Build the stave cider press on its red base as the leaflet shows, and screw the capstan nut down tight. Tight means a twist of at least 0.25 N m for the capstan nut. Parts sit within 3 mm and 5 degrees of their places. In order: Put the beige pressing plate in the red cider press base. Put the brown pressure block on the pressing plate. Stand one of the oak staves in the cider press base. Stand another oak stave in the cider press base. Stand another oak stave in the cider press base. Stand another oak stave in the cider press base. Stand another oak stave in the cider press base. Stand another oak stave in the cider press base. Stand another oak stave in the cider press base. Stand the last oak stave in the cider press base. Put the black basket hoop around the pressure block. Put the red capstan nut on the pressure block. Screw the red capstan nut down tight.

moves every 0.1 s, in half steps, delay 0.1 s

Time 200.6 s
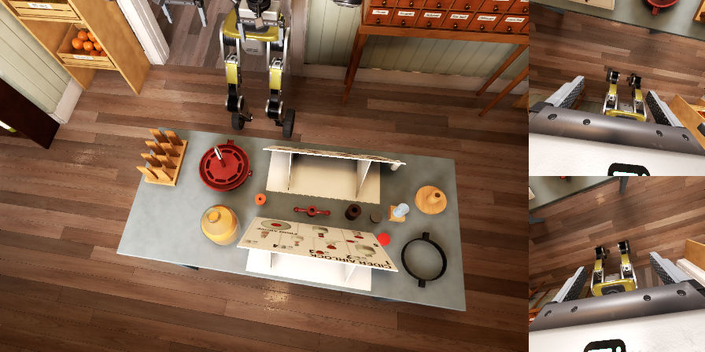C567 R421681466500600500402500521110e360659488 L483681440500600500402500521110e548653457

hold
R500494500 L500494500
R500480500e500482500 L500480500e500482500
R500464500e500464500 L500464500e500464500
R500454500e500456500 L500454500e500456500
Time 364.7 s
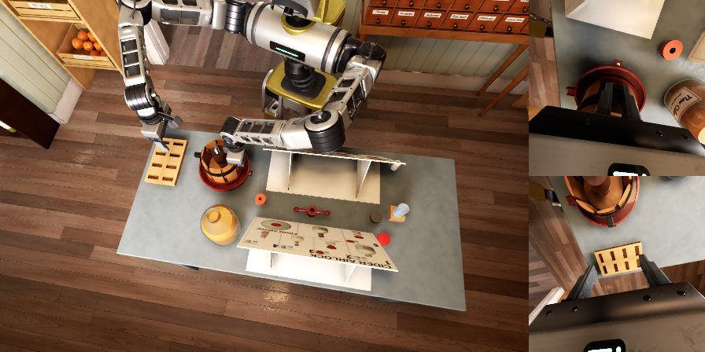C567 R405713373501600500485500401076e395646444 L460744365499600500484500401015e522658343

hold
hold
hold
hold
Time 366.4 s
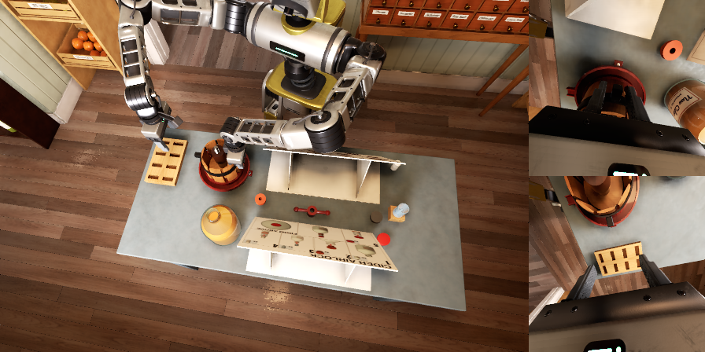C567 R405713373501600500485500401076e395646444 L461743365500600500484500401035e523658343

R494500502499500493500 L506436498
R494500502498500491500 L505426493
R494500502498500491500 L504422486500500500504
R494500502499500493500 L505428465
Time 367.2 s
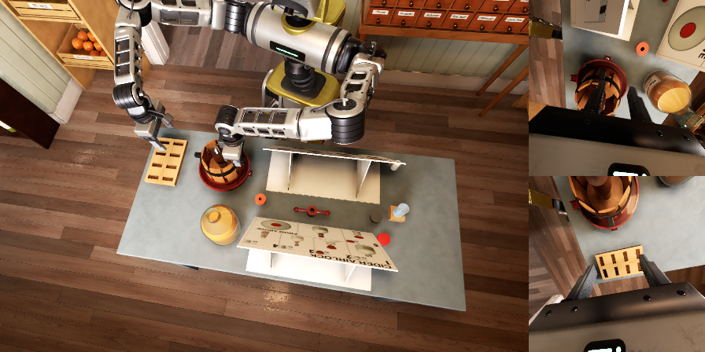C567 R402713374512599498485500401076e393649447 L463717354499600500485500401039e532647342

R494500502498500491500 L514496416499498498500
R494500502499500493500 L534496428499498498500
R493500501499500493500 L554496443500498500503e551496487
R493498501499500493500 L571500460e567492487
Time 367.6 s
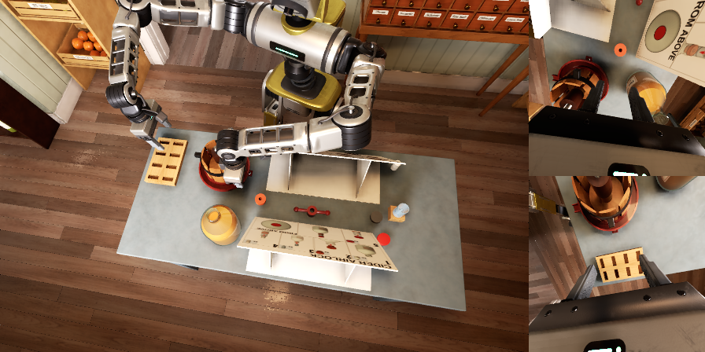C567 R400713374518598497485500401076e392651448 L466715336500600500486500401044e537649340

R493498501498500491500 L579502474
R494500502498502491500 L581504483
R493500503499502493500 L581504486
R491500502499500493500 L581502486
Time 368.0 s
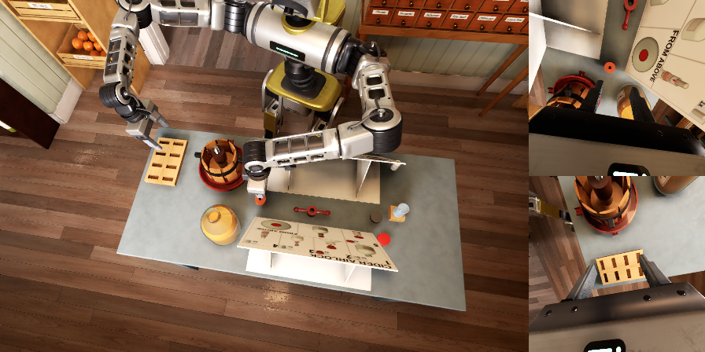C567 R399712375524597496484500401076e391652449 L483716329499600500487500401047e554648337

R493500501498500491500 L584502486499500498503
R494500502498500491500 L584502486
R494500502498500491500 L584502486e577504515
R493500503501500492500 L584508486e576510518
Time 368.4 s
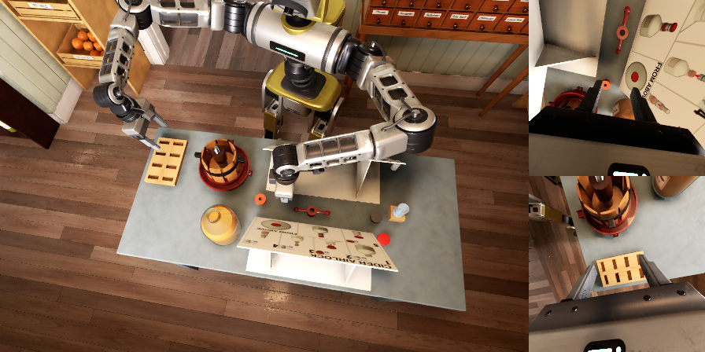C567 R397712375530595495484500401076e391654449 L501716326500600499486499401050e571650338

R491500502499500493500 L580518487e571520517
R493500501498500491500 L567538487e555524514
R491500502498500491500 L551558490e538528508
R491500502499500493500 L527572496e518528500
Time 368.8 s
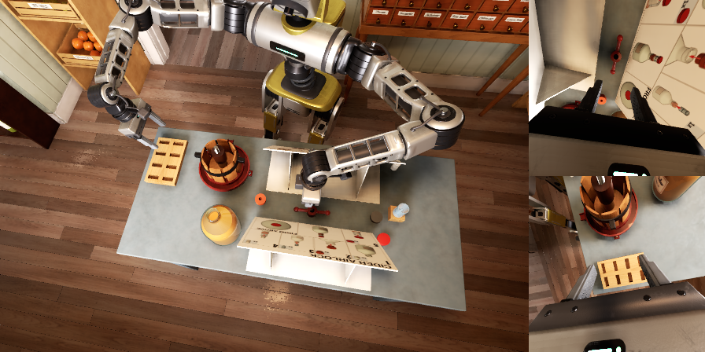C567 R396712376536593494484500401076e390655449 L518721323500600499486499401050e587653341

R493500501499500493500 L510572500e501524494
R496500501499500493500 L503564503
R496500501499500496500 L501550504
R498500501500500497500 L500536503
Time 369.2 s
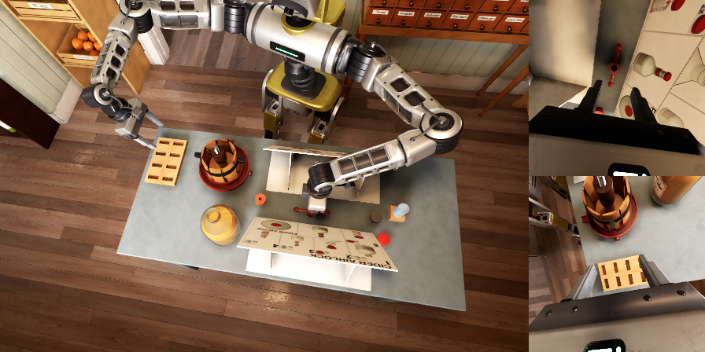C567 R394712376542591493484500401076e390657449 L522736322500600500486500401050e588659340

R498500501500500497500 L498524501
L500512500
R500500500
hold
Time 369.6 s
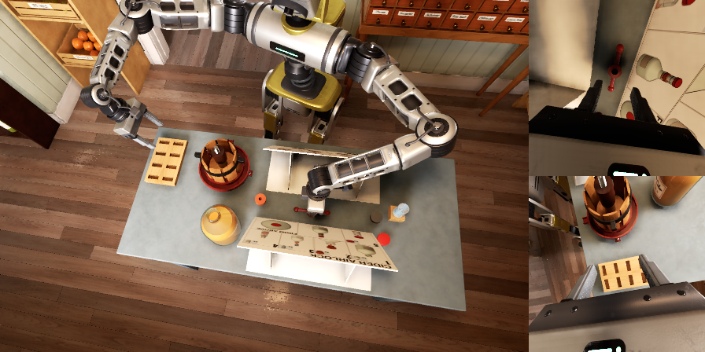C567 R394712376543590493484500401076e390657449 L522742323500600499486499401050e587661340

hold
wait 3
Le494490499
Le493478501
Le487474500
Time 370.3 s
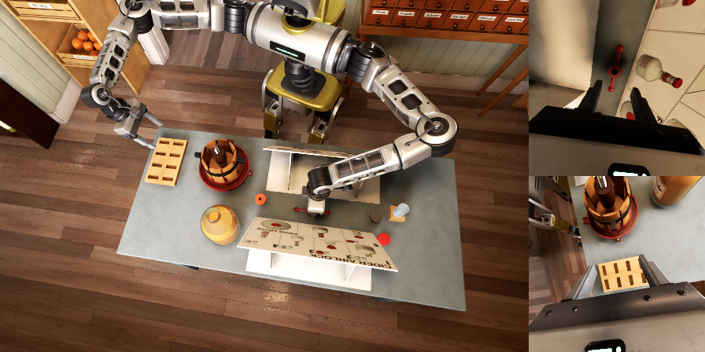C567 R394712376543590493484500401076e390657449 L522742323500600499487499401050e587660340

Le486470501
hold
Le496488501
hold
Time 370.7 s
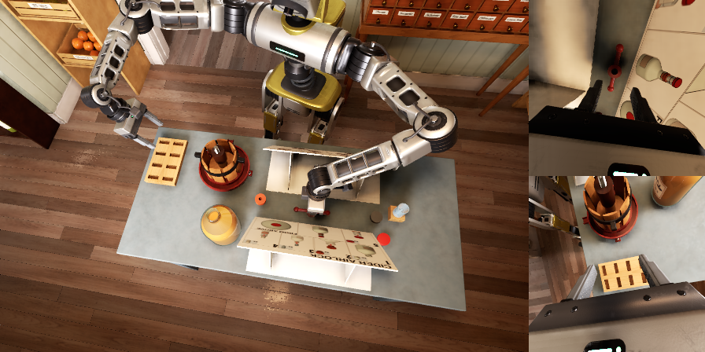C567 R394712376543590493484500401076e390657449 L522742323500600499487499401050e584655340

hold
hold
L500508500
L500518500e502518496
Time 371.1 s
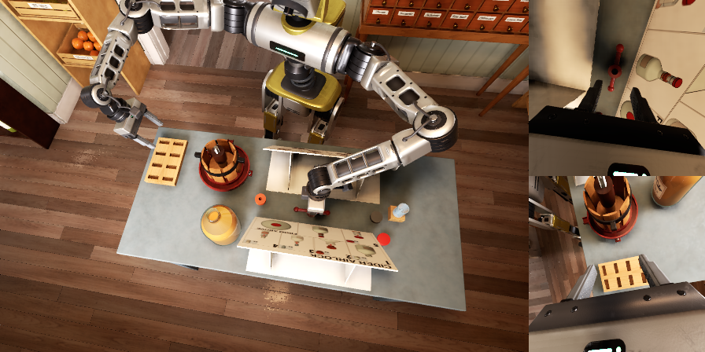C567 R394712376543590493484500401076e390657449 L522742323500600499486499401050e584654340

L501528502e503530495
L503534503e506534495
L503542503501500502500e506538495
L503548503e501538494
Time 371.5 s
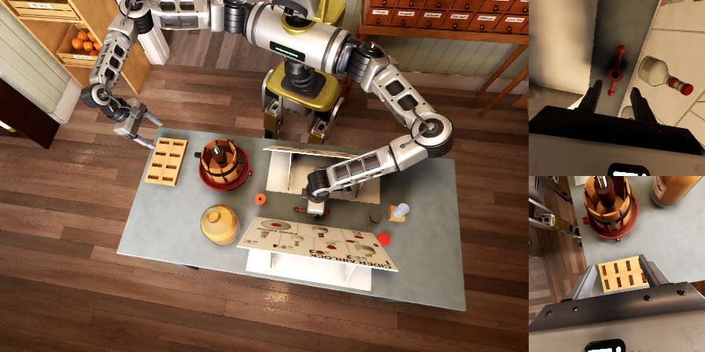C567 R394712376543590493484500401076e390657449 L522748323500600500486500401050e584660339

L501552504e498542494
L500552503e499542496
L501550502e491534495
L500544503500500500500
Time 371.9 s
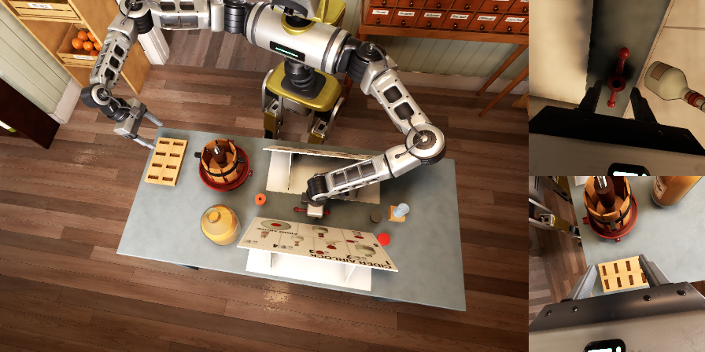C567 R394712376543590493484500401076e390657449 L522760324500600500487500401050e584669338

L498536501
L500530500
L501520502
L501514502
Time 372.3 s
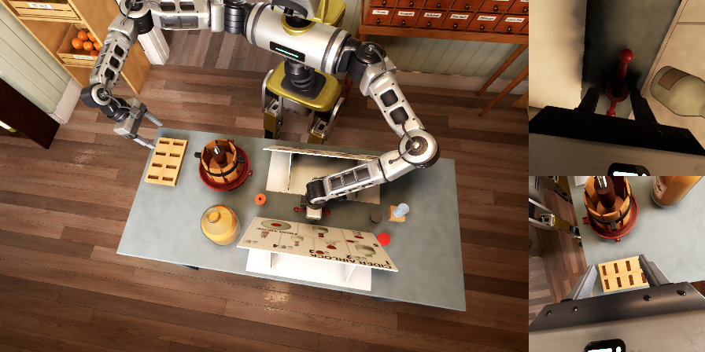C567 R394712376543590493484500401076e390657449 L522767324500600500487500401050e582673337

hold
hold
hold
L500500500500500500460
L500500500500500500460
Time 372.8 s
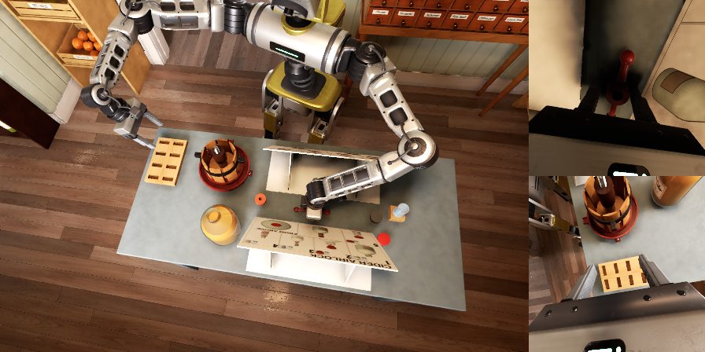C567 R394712376543590493484500401076e390657449 L522769324500600500487500401050e581674336

L500500500500500500460
L500500500500500500490
L500500500500500500490
L500500500500500500490
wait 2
L499484498
L499466498
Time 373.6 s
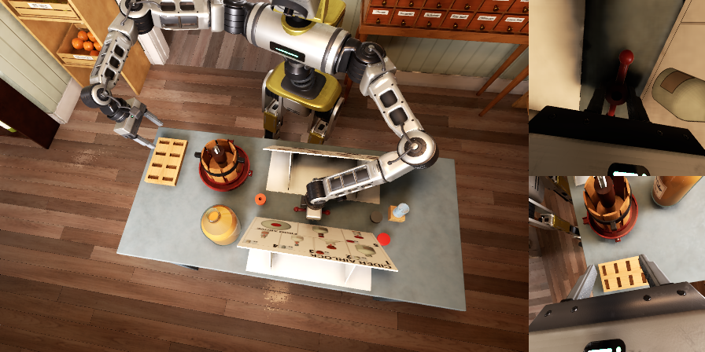C567 R394712376543590493484500401076e390657449 L522769324500600500487500401034e581674336

L499446498
L502432499
L497418497
L495410497
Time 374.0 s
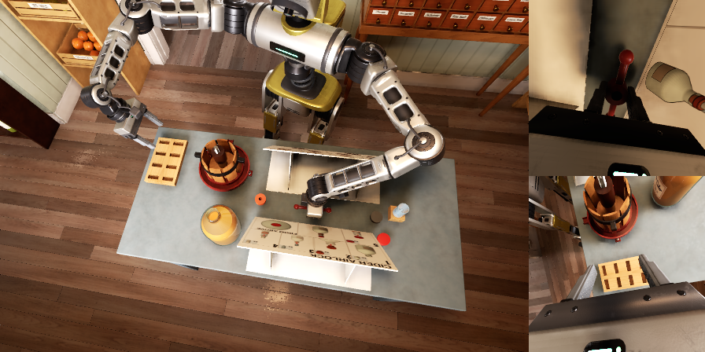C567 R394712376543590493484500401076e390657449 L522758324500600500487500401034e585670338

L492408496e509462508
L492410496e506462508
L492410496e503466507
L493410498e505466509
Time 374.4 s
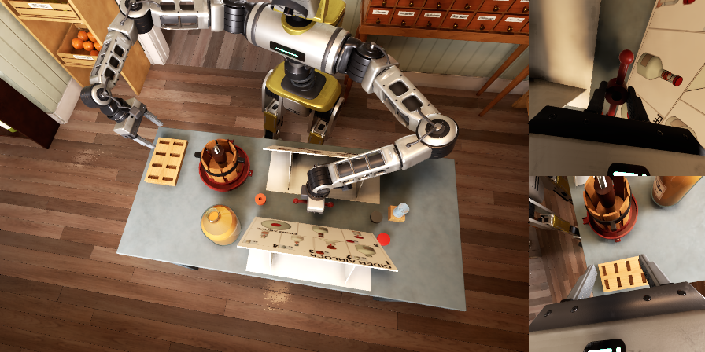C567 R394712376543590493484500401076e390657449 L521738323500600500487500401034e588662340

L486410499
L474416500500498500500
L466438502500484500500
L460460504500470500500
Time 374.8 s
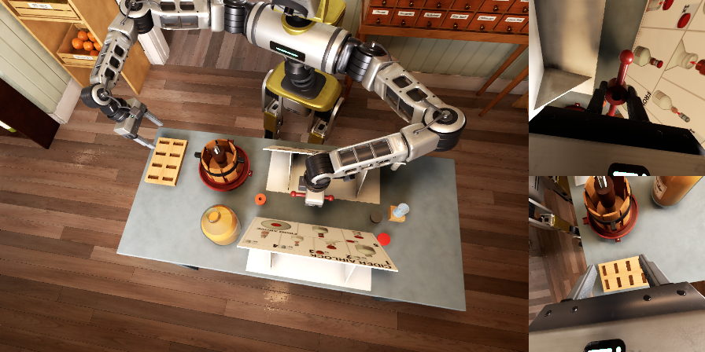C567 R394712376543590493484500401076e390657449 L518719323500600500487500401034e587655341

L454476507500464500500
L449486510500462500500
L445490511500462500500
L442492511500462500500
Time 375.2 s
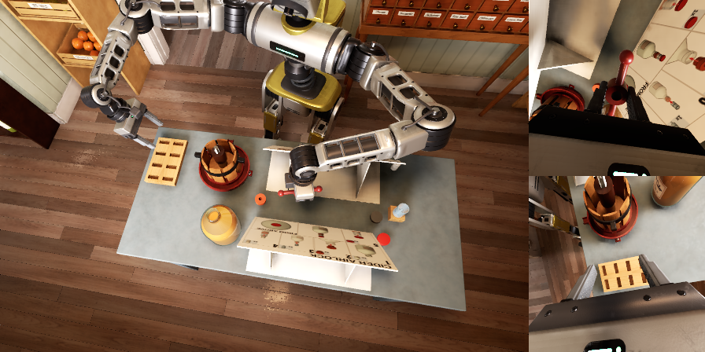C567 R394712376543590493484500401076e390657449 L508713325500600500513500401034e578651339

L440492512500462500500
L440492512500462500500e442480498
L439490511498462501500
L438490512498462501500
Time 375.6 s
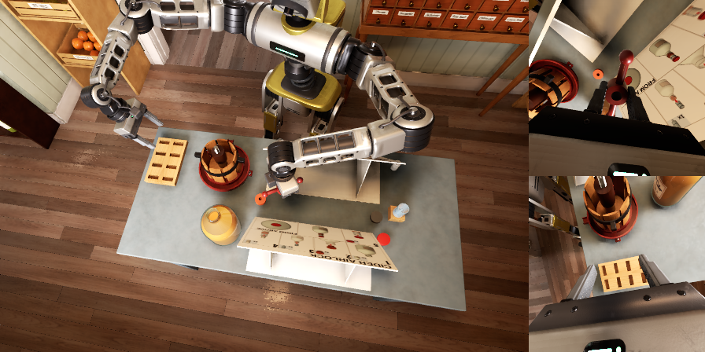C567 R394712376543590493484500401076e390657449 L495712327500600500541500409034e565647338

L440492512500462500500
L440496512500462500500
L442494511498462501500
L443494513498462501500
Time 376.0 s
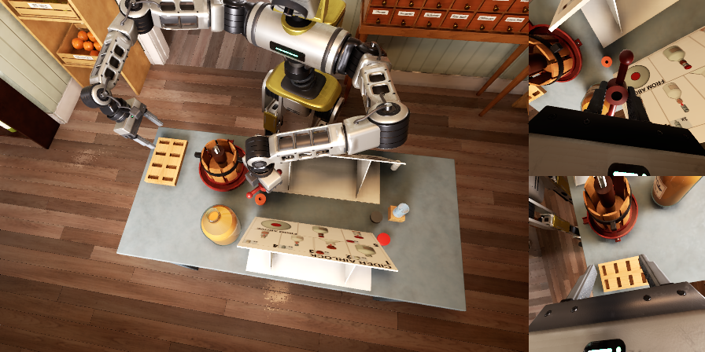C567 R394712376543590493484500401076e390657449 L482710330500600500566500425034e552645338

L444494517501460502500
L447496520500460500500
L452494523500462500500
L457494527500462500500
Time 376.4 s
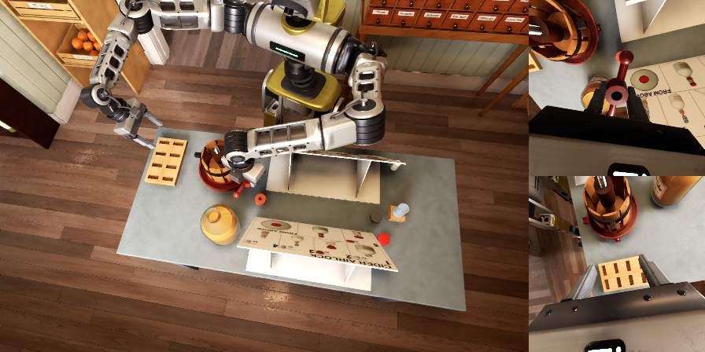C567 R394712376543590493484500401076e390657449 L469709334500600500585500448034e540644341

L463496527498462501500
L469498528498462501500
L471500528500462500500
L473500530500462500500e471488518
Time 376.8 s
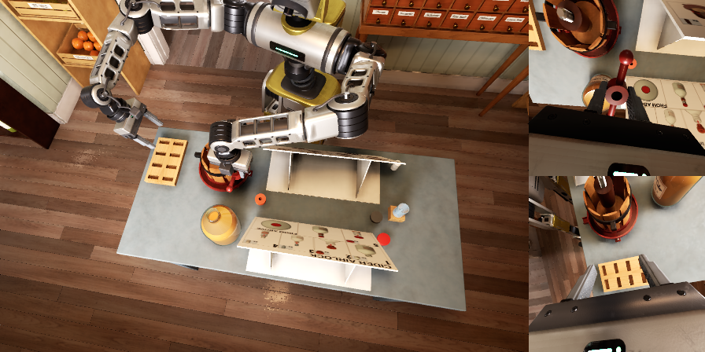C567 R394712376543590493484500401076e390657449 L461709340500600499597500474034e532643344

L475500533500462500500e474486519
L476498535500462500500e477488519
L478498533501462502500e477488519
L478498533501462502500e477490519
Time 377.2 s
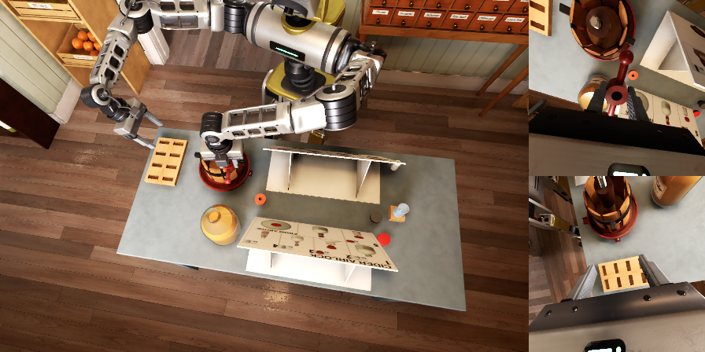C567 R394712376543590493484500401076e390657449 L455709347500600500600500503034e526640348

L478500533500462500500
L479502535500462500500
L478500536500462500500
L478498536500462500500
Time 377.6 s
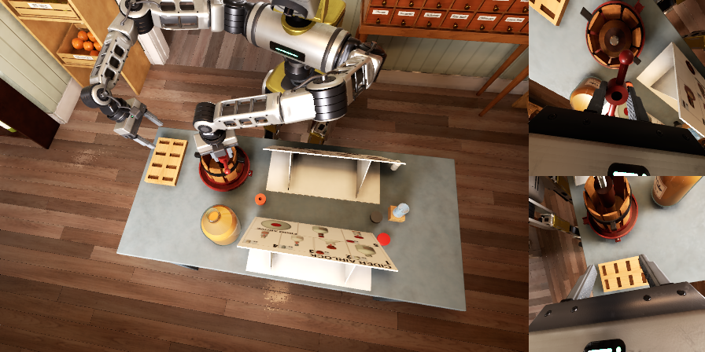C567 R394712376543590493484500401076e390657449 L451709354500600500595500532034e521638353

L478498533500462500500
L478500533500462500500
L478504530500462500500
L479508528500466500500
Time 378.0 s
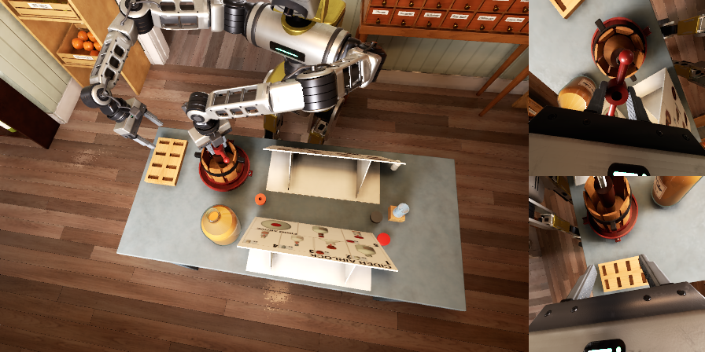C567 R394712376543590493484500401076e390657449 L446709362500600500581500558034e516637358

L482518525500472500500
L488526523500478500500
L493520513500488500500
hold
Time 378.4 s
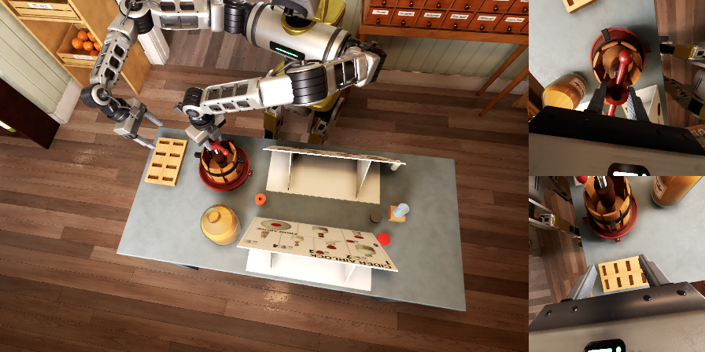C567 R394712376543590493484500401076e390657449 L442713368500600500566500575034e511638362

hold
hold
L500506503500496500500
L497514505500494500500
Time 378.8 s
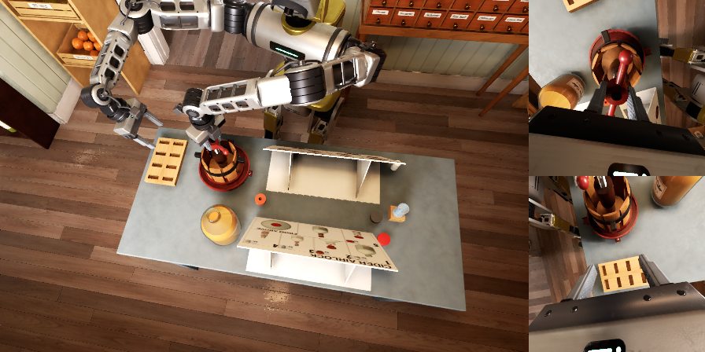C567 R394712376543590493484500401076e390657449 L441715368500600500565500576034e510638362

L498510504500496500500
L498502501
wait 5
L500500500
L499504498
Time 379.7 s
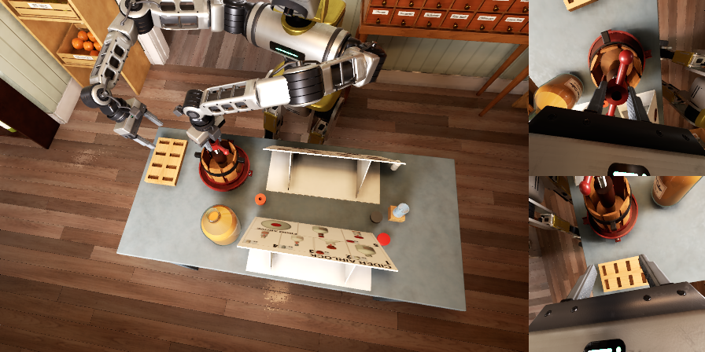C567 R394712376543590493484500401076e390657449 L441717369500600500563500578034e509639362

L499506498
L500506500
L500506500
L502506499
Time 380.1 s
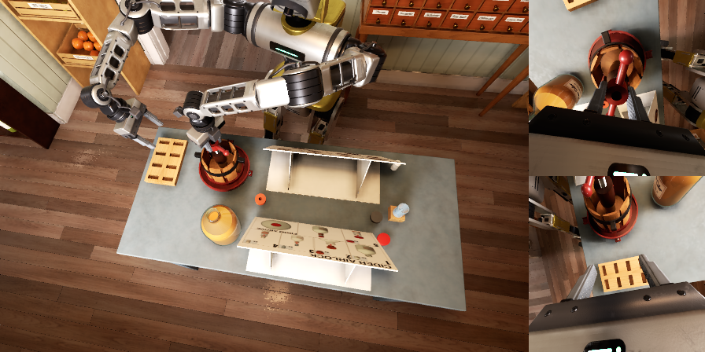C567 R394712376543590493484500401076e390657449 L441718369500600500563500578034e509640362

L502506499
L500506500
L500506500
L500506500
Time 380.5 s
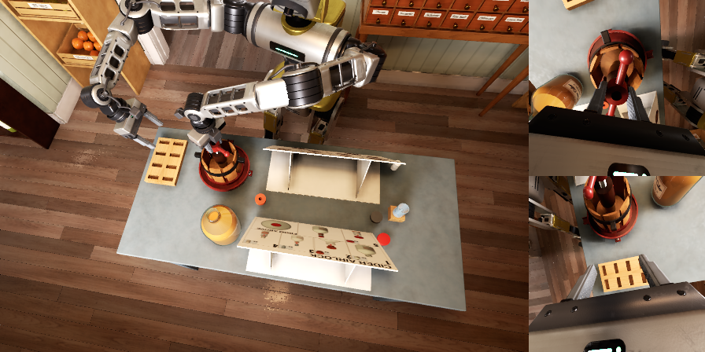C567 R394712376543590493484500401076e390657449 L441720369500600500563500578034e509640362

L500506500
L500504500
L498504501
L500504500
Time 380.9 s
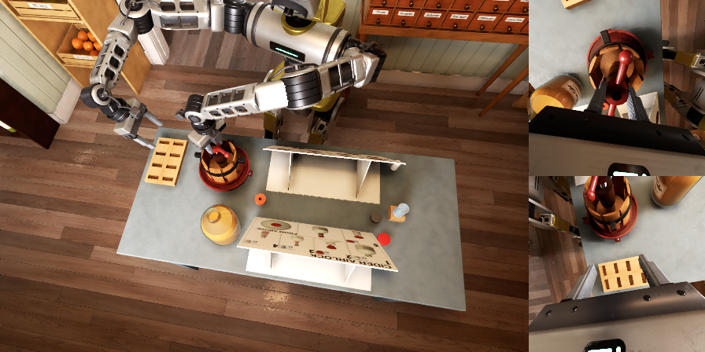C567 R394712376543590493484500401076e390657449 L441721368500600500563500578034e508641362

L499504498
L499504498
L500506500
L500506500
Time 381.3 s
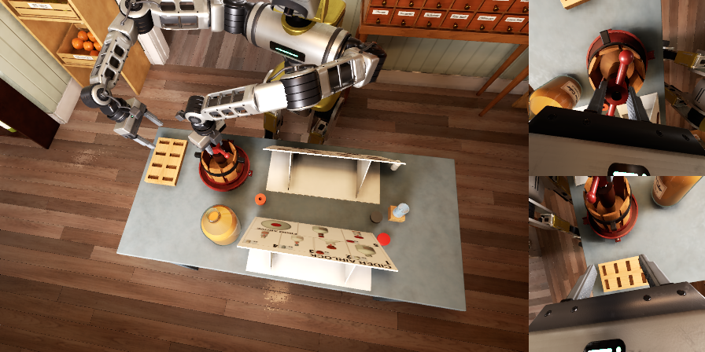C567 R394712376543590493484500401076e390657449 L441722369500600500563500578034e508642362

L502506499
L500504500
L499506498
L499508498
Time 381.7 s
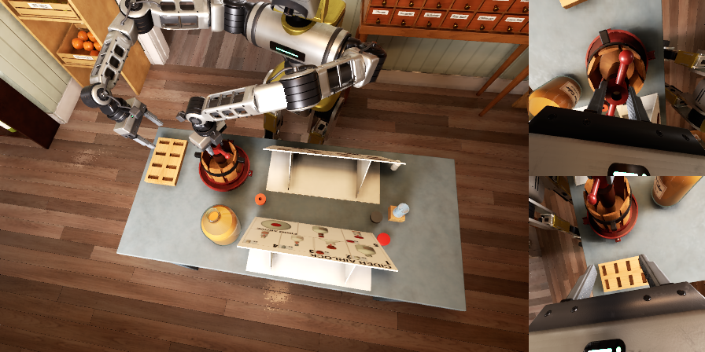C567 R394712376543590493484500401076e390657449 L441724369500600500563500578034e508642362

L500498500
hold
hold
hold
L499500498
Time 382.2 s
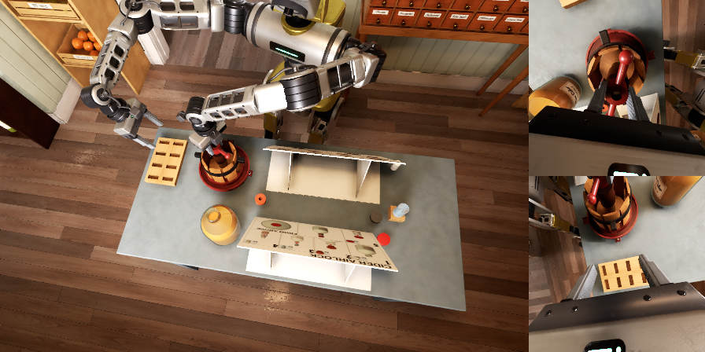C567 R394712376543590493484500401076e390657449 L441724369500600500563500578034e508642362

hold
L499500498500504500500
L499500498500518500500
L499500498500536500500
L499502498500556500500
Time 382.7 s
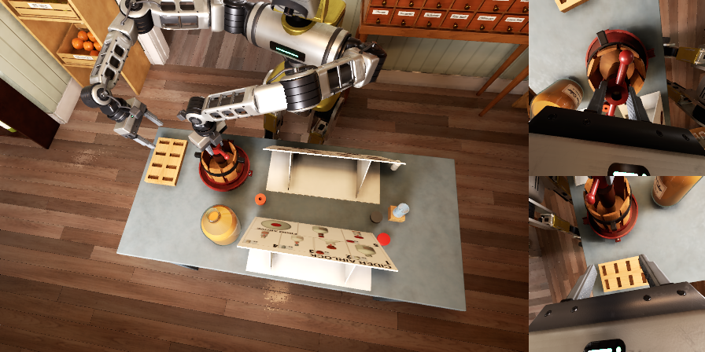C567 R394712376543590493484500401076e390657449 L441724369500600500570500572034e508643361

L499502498500570500500
L499502498500574500500
L499500498500576500500
L499500498500576500500
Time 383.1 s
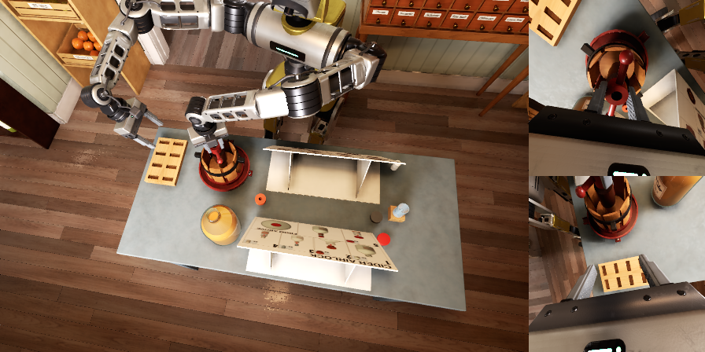C567 R394712376543590493484500401076e390657449 L441724369500600500596500528034e508645359

L499502498500576500500
L499502498500576500500
L499500498500576500500
L499500498500576500500
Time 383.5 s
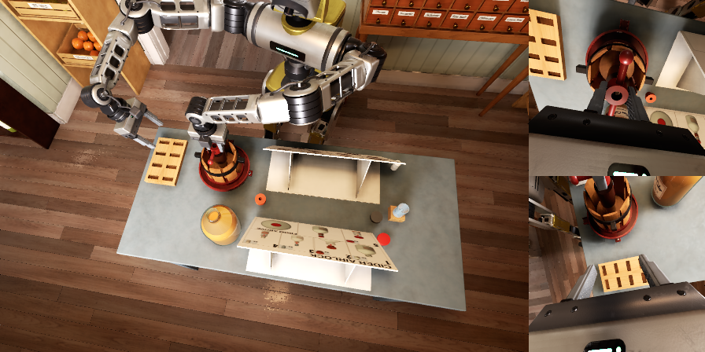C567 R394712376543590493484500401076e390657449 L441724369500600500596500472034e509649357

L497502497500576500500
L497502497500576500500
L497500497500576500500
L497500497500576500500
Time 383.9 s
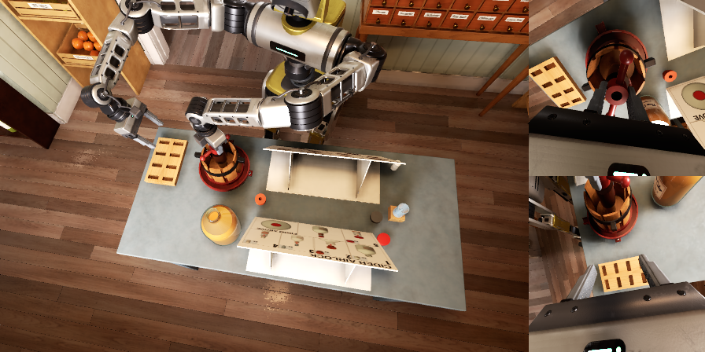C567 R394712376543590493484500401076e390657449 L441724369500600500566500425034e510652355

L497502497500576500500
L497502497500574500500
L496500498500574500500
L497500500500576500500
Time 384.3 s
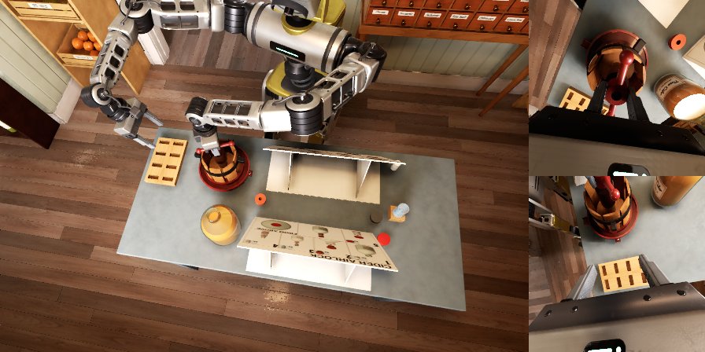C567 R394712376543590493484500401076e390657449 L441724369500600500515500401034e510654353

L497502500500576500500
L497500500500576500500
L497502500500576500500
L497500500500576500500
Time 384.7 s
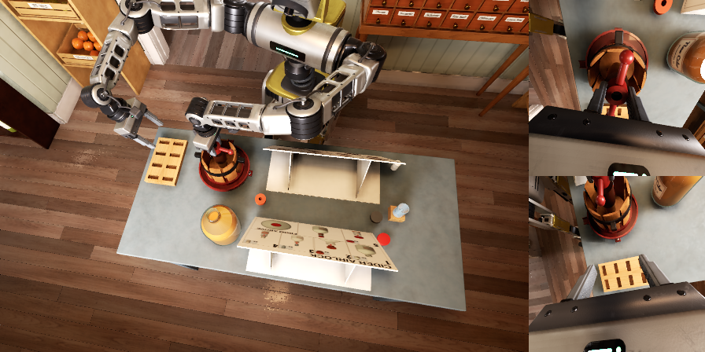C567 R394712376543590493484500401076e390657449 L441724368500600500460500409034e510657352

L497500500500576500500
L497502500500576500500
L497502500500576500500
L497500500500576500500
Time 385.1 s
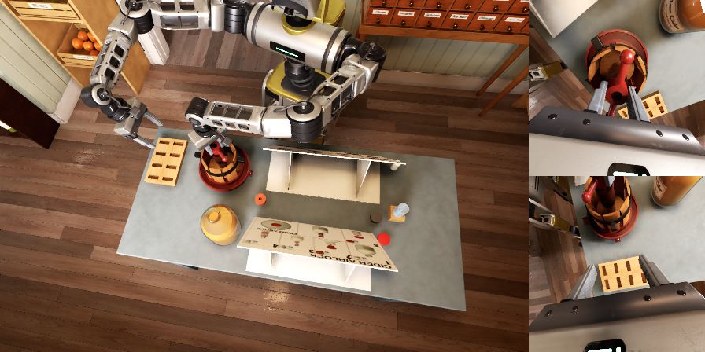C567 R394712376543590493484500401076e390657449 L441724368500600500417500445034e510659352

L497500500498576501500
L497502500498576501500
L497502500500576500500
L497500500500576500500
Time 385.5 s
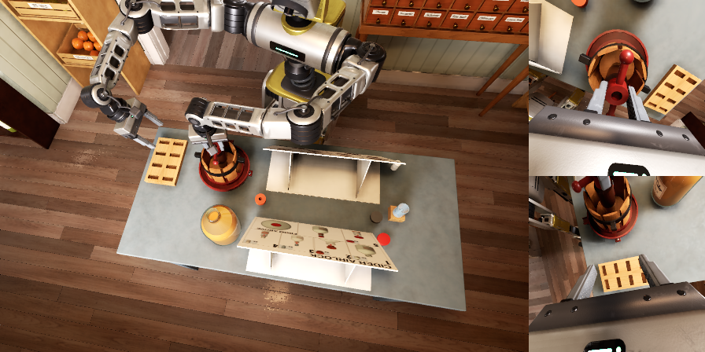C567 R394712376543590493484500401076e390657449 L441724368500600500400500498034e510661351

L498500501498576501500
L498502501498576501500
L498502501500574500500
L498502501500574500500
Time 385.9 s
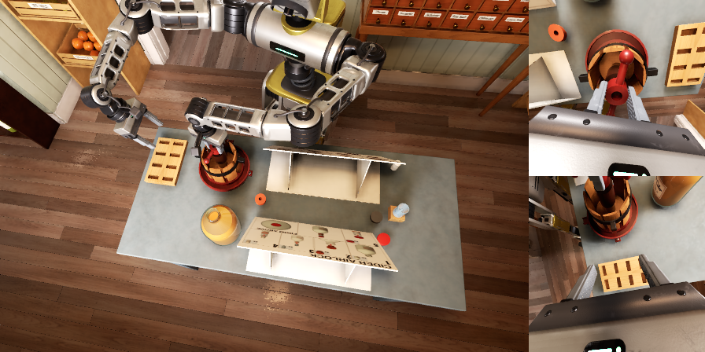C567 R394712376543590493484500401076e390657449 L441724368500600500415500553034e511663351

L500500500500576500500
L500500500500576500500
L500502500500570500500
L500502500500554500500
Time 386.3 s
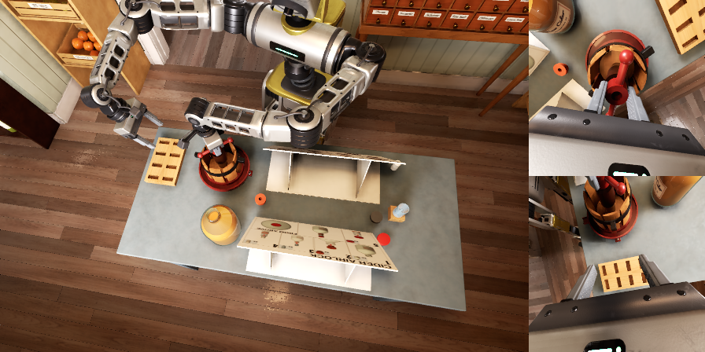C567 R394712376543590493484500401076e390657449 L441724368500600500457500590034e510664350

L500502500500538500500
L500502500500520500500
hold
hold
